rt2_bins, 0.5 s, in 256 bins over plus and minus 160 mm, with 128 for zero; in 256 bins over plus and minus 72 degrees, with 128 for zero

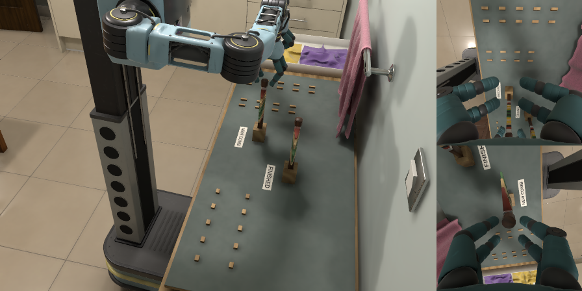R 365 94 243, 0 0 -100, -99 13 0, 32, tips 18 -24 131, 19 24 131, -19 24 131, -19 -24 131. L 353 254 247, 0 0 -100, 100 6 0, 26, tips 19 21 109, 19 -21 109, -19 -21 109, -19 21 109. Base. Camera 527 -1064 976, -20 73 -66, 96 27 2

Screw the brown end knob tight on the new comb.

0 121 125 128 128 128 183 182 128 128 128 128 128 128 128 128 128 128 128 128 128 128 128 128 128 128 194 128 128 128 128 128 128 128 128 128 128 128 128 128 128 128
